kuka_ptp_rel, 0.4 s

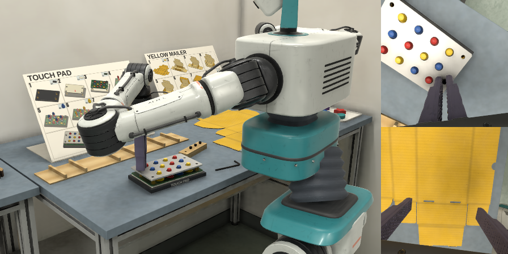R joints 102 82 -92 127 -82 97 -31, 332 -347 950, 0 0 -100, -97 23 0, 126. L joints 63 53 -62 121 78 -102 94, 385 223 875, 1 0 -100, -51 86 -1, 8. Torso joints 331. Base. Camera -446 1027 1354, 60 -74 -30, -78 -63 0

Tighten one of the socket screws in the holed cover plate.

L: PTP_REL {A1 0.32, A2 0.23, A3 -0.46, A4 -0.33, A5 0.42, A6 0.57, A7 -13.95}
L: GRIP(5.5)
